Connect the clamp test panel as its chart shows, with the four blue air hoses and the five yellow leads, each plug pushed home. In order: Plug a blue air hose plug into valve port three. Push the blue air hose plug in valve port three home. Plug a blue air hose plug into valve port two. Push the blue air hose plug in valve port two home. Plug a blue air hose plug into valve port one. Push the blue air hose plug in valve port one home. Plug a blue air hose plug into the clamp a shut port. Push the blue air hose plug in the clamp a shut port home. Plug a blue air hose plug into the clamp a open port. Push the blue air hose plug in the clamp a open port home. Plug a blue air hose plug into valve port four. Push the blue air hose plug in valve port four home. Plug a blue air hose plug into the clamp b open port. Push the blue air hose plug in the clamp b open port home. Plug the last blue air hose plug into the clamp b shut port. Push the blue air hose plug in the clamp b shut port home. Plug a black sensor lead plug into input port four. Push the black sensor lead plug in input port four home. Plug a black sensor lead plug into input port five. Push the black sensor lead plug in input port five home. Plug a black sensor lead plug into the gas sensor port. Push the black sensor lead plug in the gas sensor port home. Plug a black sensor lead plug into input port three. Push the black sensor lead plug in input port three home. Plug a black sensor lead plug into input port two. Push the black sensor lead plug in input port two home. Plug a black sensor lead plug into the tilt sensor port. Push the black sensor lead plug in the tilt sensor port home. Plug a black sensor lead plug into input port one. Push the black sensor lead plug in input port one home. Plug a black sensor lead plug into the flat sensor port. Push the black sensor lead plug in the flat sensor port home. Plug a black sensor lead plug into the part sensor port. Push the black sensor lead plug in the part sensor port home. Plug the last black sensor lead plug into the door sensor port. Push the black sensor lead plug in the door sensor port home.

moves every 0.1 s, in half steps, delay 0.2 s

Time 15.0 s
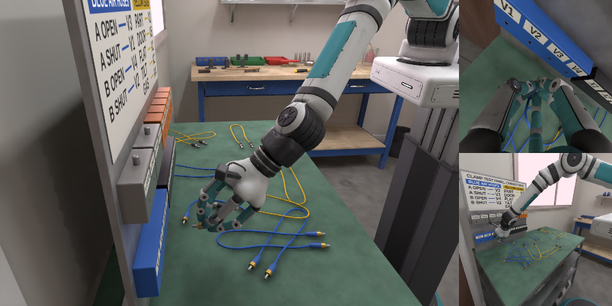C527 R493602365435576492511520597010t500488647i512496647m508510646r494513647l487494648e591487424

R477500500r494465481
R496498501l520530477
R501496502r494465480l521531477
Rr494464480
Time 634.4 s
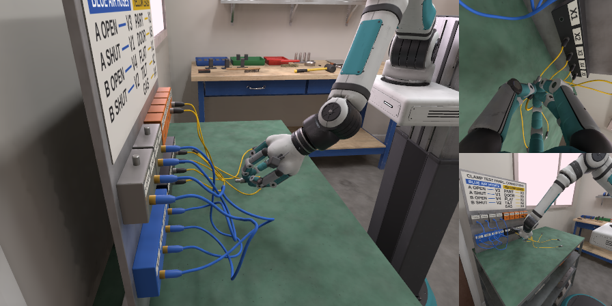C527 R515601405430568522506474596002t500492643i510497644m503505642r495513645l489491646e603482443

R437502478497504502500
R436502479r510481486
R437502481
R436502484r510480486
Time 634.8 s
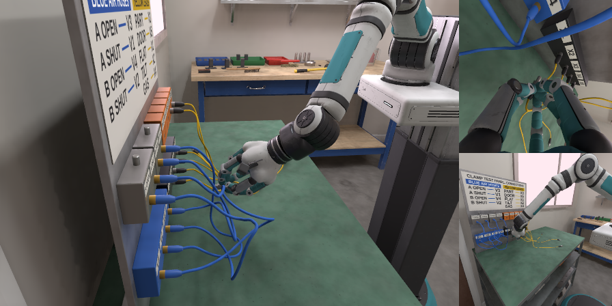C527 R501602399430567526513477596002t500492643i510497644m503505642r495513645l489491646e597493440

R442502484t500511493r510480485
R453502489i481506487
R471500492
R488498497
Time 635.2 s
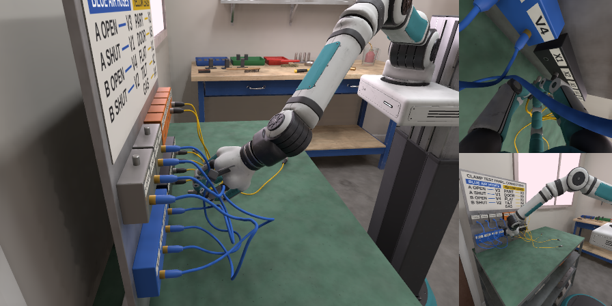C527 R487603394430567526513477596002t500492643i510497644m503505642r495513645l489491646e591504438

R497496500
Ri482506487r510480486
Rt500510493
hold
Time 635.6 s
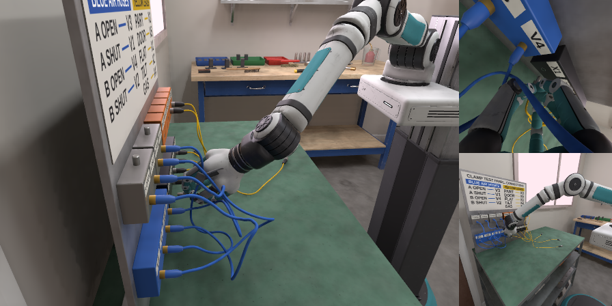C527 R482603393430567525513477596002t500493643i510497644m503505642r495513645l489491646e589508438

Rr510481486
hold
hold
Rr510480486
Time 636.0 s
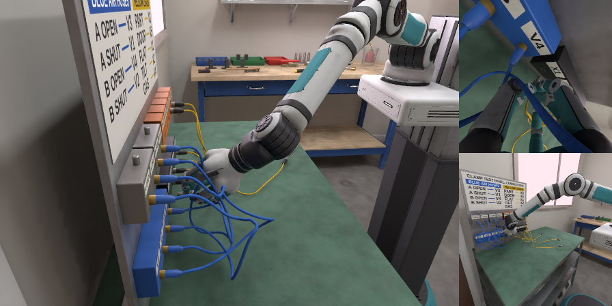C527 R482603393430566525513477596002t500493643i510497644m503505642r495513645l489491646e589508438

hold
hold
hold
hold
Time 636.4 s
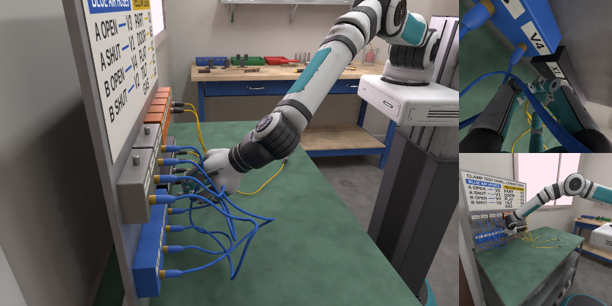C527 R482603393430566525513477596002t500493643i510497644m503505642r495513645l489491646e589508438

hold
hold
hold
hold
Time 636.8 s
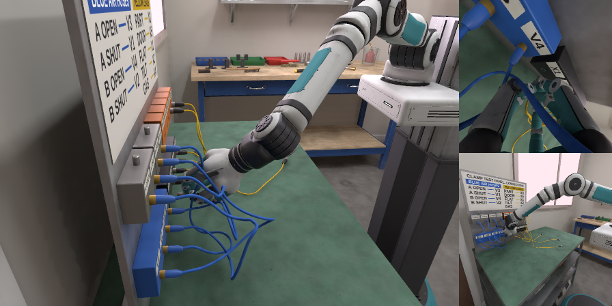C527 R482603393430566525513477596002t500493643i510497644m503505642r495513645l489491646e589508438

hold
hold
hold
hold
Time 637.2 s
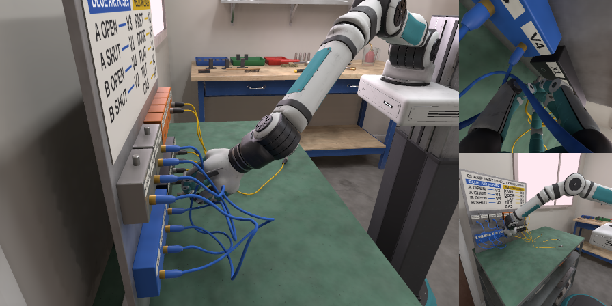C527 R482603393430566525513477596002t500493643i510497644m503505642r495513645l489491646e589508438

hold
hold
hold
hold
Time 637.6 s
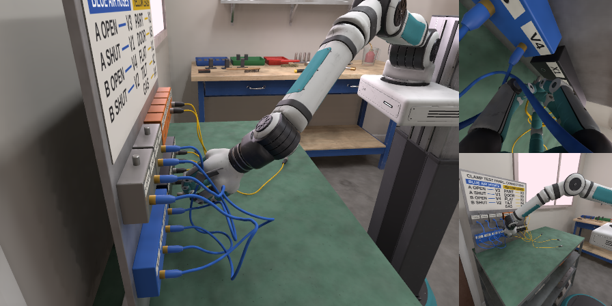C527 R482603393430566525513477596002t500493643i510497644m503505642r495513645l489491646e589508438

hold
hold
hold
hold
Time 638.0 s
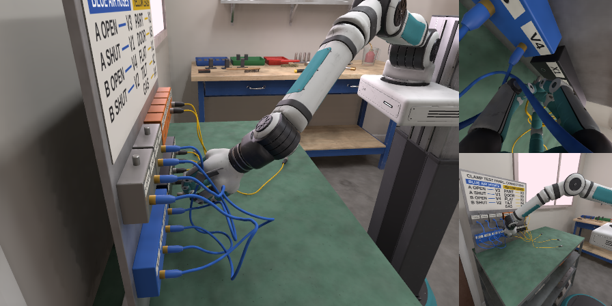C527 R482603393430566525513477596002t500493643i510497644m503505642r495513645l489491646e589508438

hold
hold
R493496501500500503500
R484496500
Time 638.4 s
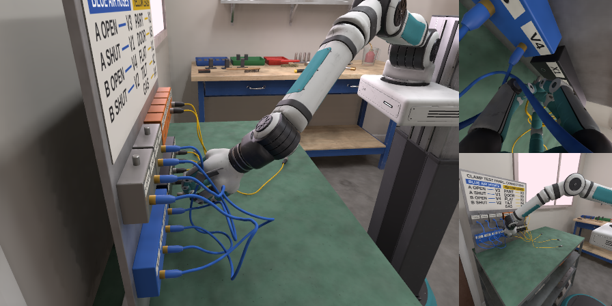C527 R482603393430566525513477596002t500493643i510497644m503505642r495513645l489491646e589508438

R483496501
R486496501
hold
R498498501
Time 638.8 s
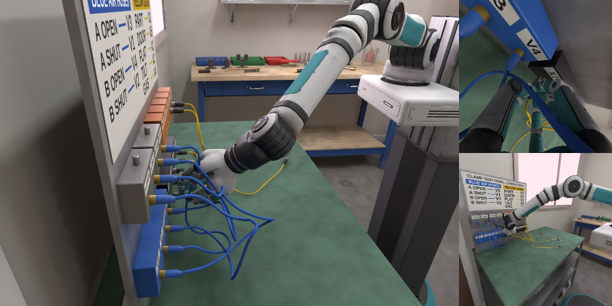C527 R479603392429566525513477596002t500493643i510497644m503505642r495513645l489491646e588511438

R500498503
R500498503
R500498503
R500498503
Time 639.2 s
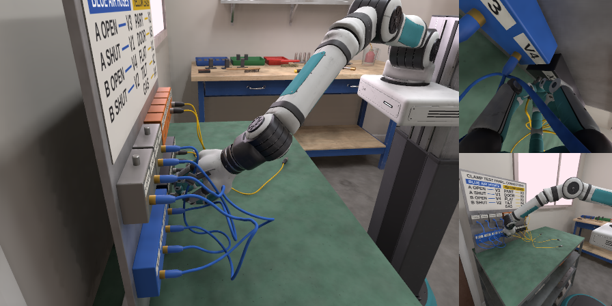C527 R478603392429566525513477596002t500493643i510497644m503505642r495513645l489491646e588512438

R500498503
hold
hold
R498496501
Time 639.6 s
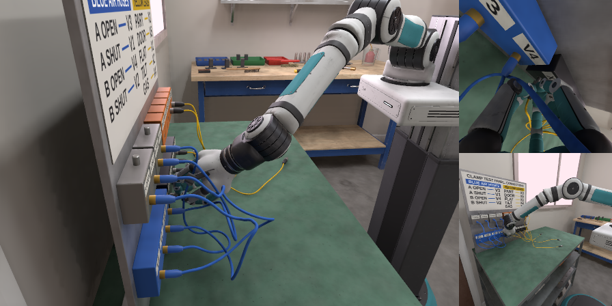C527 R477603392429566525513477596002t500493643i510497644m503505642r495513645l489491646e587513438

hold
R498494501
R498492501498498501500
R497492500498498504500
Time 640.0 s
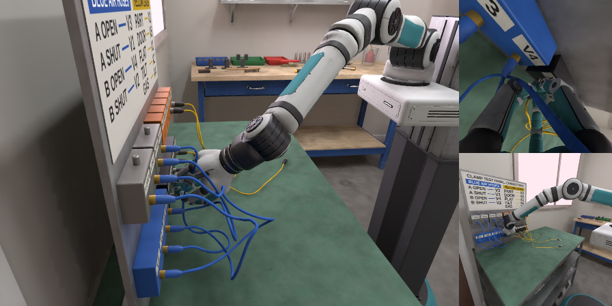C527 R477603392429566525513477596002t500493643i510497644m502505642r495513645l489491646e587513438

R497492500499498506500
R498494501500494513500
R500494503498490520500
R502496503497488525500
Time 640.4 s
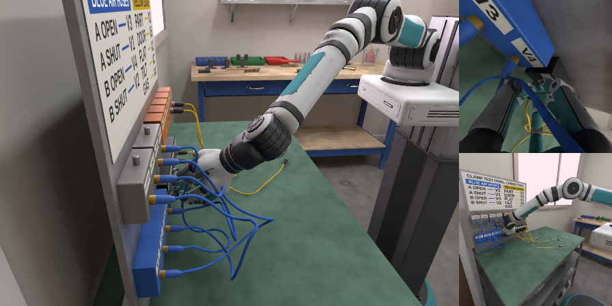C527 R477603392427564524512478597002t500493643i510497644m502504642r495513645l489491646e587512438

R504500505497488525500
R502504506497488525500m493488490
R501502504497490522500
R501500504498494514500
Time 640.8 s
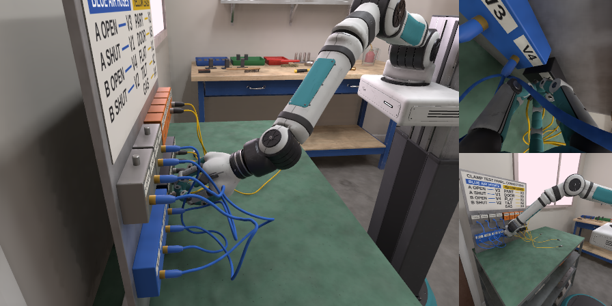C527 R477603392415551516507482598001t500492643i510497644m501504641r495513646l489491646e589509438

hold
hold
hold
hold
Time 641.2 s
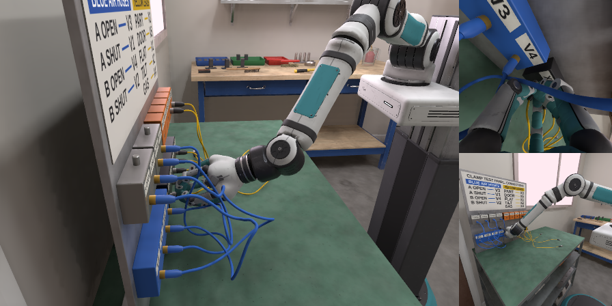C527 R477603392411544512505483598001t500492643i510497644m501504641r495513646l489491646e589509438

Rt500494503i503498502m506506505r496499501l497504501
R498494501t500493503i504498502m507508505l497503501
R497492500t500493503i504498502
R497490500t500494502i503499501m506508504r497499500l497503500
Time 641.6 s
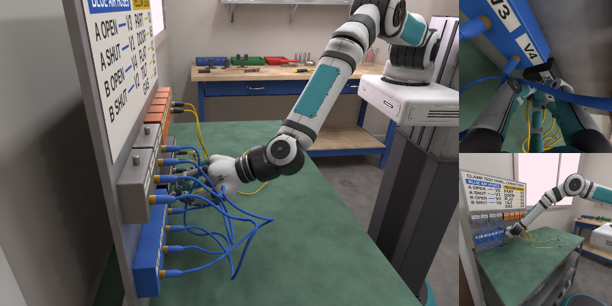C527 R477603392411544512505483598004t500491644i512497645m502504642r494514646l488491646e589509438

R498490497t500493501i505498501m505507502r495502500l494503500
R498488497t500497500i502499500m503503500r496500499l497504499
R499492498t500495500i504499500m503504500r495502499l495503499
R500492500t500498500i502500500m501502500l498502500
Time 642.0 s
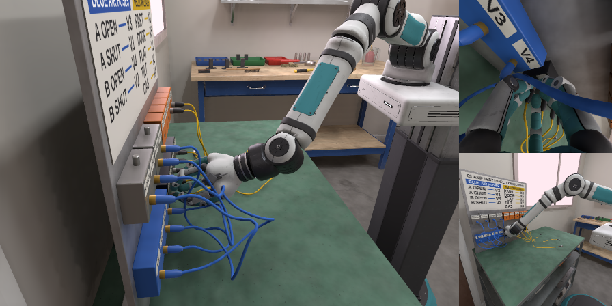C527 R476601391411543512505483598019t500483647i516495647m510513647r490515647l482493647e589509438

Rt500495500i505499500m503504500r496504500l495501499
Rt500491500i507498500m504506500r494507500l491499500
Rt500491500r497505501l491498500
Rt500492500l492498500
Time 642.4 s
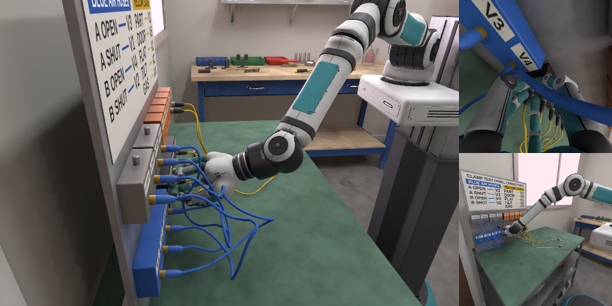C527 R475601391411543512505483598027t500479646i520494647m512517646r486517646l479494646e589509438

Ri503499500r501501500l498498500
R505498503t500495500i505498500m502503500r500502500l500498500
R514502505i506498500
R518508506502500499500t500498500i504498500
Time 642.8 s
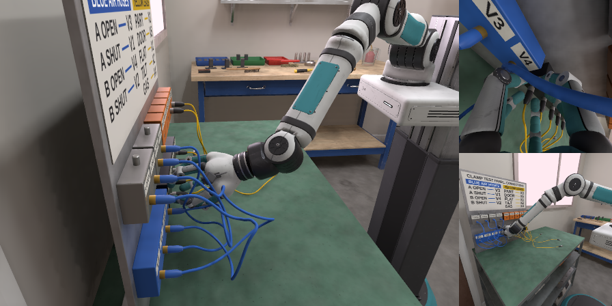C527 R476601391411543512505483598039t500470646i524492646m515521646r484522646l471492646e589508438

R510514510i501499500
R501518512500500497500i498501500m499498500r501498500l501500500
R500516510t500504500i496501500m497496500r503496500l504501500
R503508508
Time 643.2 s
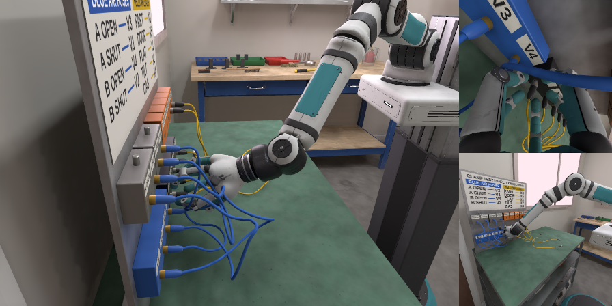C527 R478603392411544512505483598044t500467646i528491646m517523646r483523647l472491646e589508438

R504504505t500504500i496501500m497496500r503496500l504501500
Rt500504500i496501500m497496500r503496500l504501500
Rt500504500i496502500m497496500r503496500l504501500
Rt500504500i496502500m497496500r503496500l504501500
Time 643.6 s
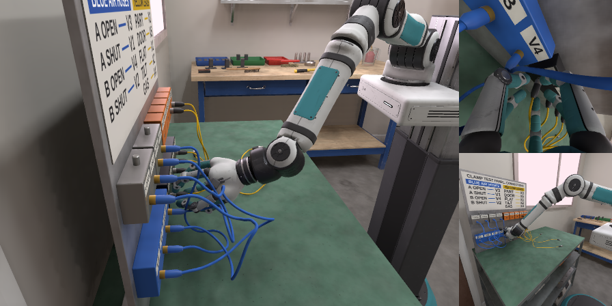C527 R478605393411545512505483598034t500472646i524492646m514519647r486519647l476492646e589509438

Rt500504500i496502500m497496500r503495500l504502500
Rt500504500i496501500m497496500r503495500l504502500
Rt500504500i496501500m497496500r503495500l504502500
Rt500504500i496501500m497496500r501499499l504501500
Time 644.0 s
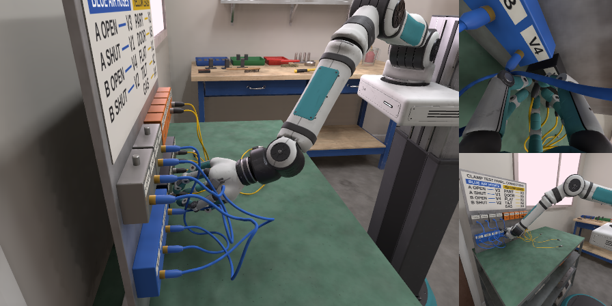C527 R478605393412545512505483598024t500476646i520494646m511515647r489515647l480493646e589509438

Rt500504500i495501500m497496500l504501500
Rt500504500i495501500m497495500l505501500
Rt500504501i495502500m498497500l505501500
Rt500504500i495502500m500499499l500500499
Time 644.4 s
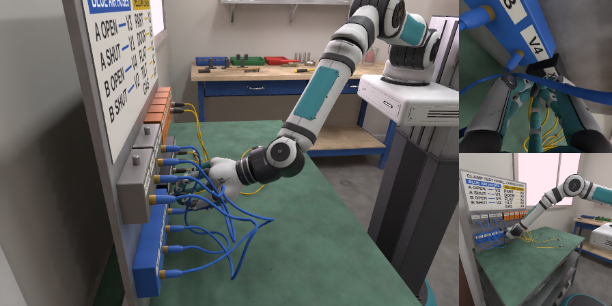C527 R478605393411545512505483598016t500481646i515495647m508511647r490513647l484495647e589509438

R497496502t500505500i499501500l500500499
R492498503t500506500i500500499
R491498505
R489500506t500506496i489504494m493490494r506491495l511504494
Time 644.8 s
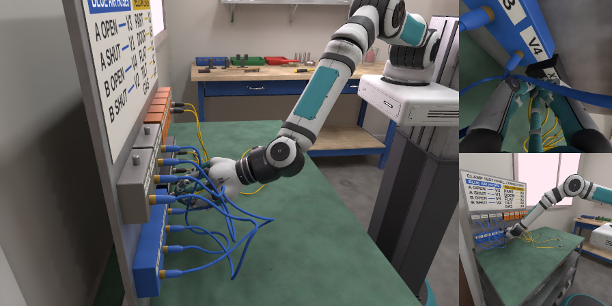C527 R477605393411545512505483598013t500486647i512496647m507510647r490514647l483495647e588509438

R488500507t500516489i475508484m485478483r515479485l525508484
R488500507t500525481i465511472m478470471r522470473l535511472
R485504507t500525481i464512469m478469469r522470471l535512471
R483506508r521471472
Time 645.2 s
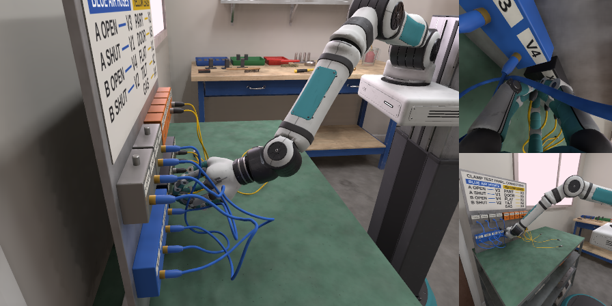C527 R476605393411545512504483598009t500489646i511496646m506509646r491512646l486495646e588510439

R482508509l534512472
R481510512t500524482
hold
R487512513
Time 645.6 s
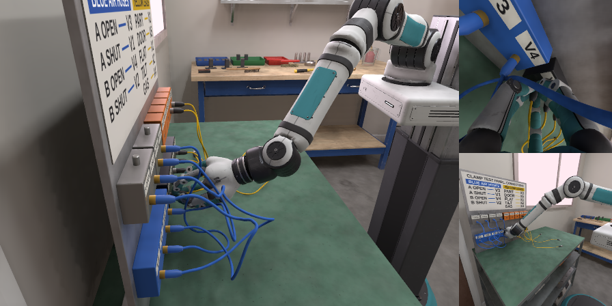C527 R475605392411544511504483598007t500489645i510496646m505509646r492512646l486495646e587511439

hold
hold
hold
R490508510
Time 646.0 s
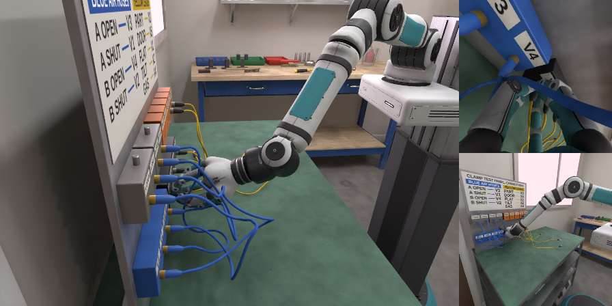C527 R475605393411544511504483598007t500489645i510496646m506509646r492512646l486495646e587511439

R493506508
R497504505
R500502503
R501500504
